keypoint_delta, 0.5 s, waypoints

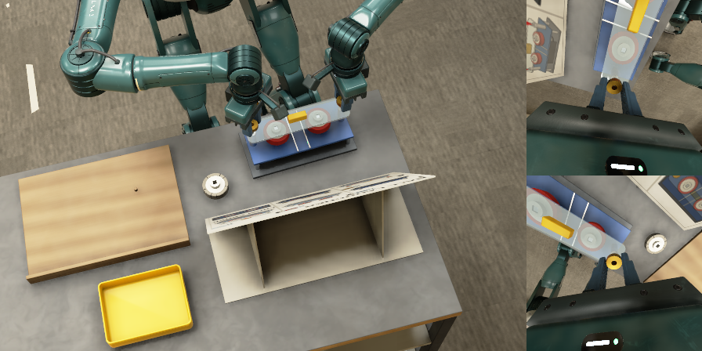R -85 1402 857, 0 100 0, -49 0 -87, 26. L 107 1404 914, -1 100 0, -34 0 94, 26. Base. Camera 1533, -4 88 46, 100 4 0

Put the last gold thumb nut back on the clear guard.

R497508501496499490507499511 L500508501503500490495500511 B500500500
